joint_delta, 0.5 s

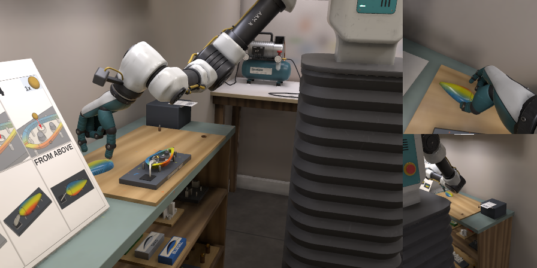R joints 8 39 87 1 -97 102, 389 -583 57, 10 -3 -99, -28 -96 0, 36, tips 15 12 125, 15 82 125, 7 44 74, -10 40 66, -22 39 59. Torso joints 422. Base. Camera 1162 -167 352, -93 -22 -28, -24 97 3

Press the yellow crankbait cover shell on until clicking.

R500486471486529501500t500500500i500500500m500500500r500500500l500500500 B500500500
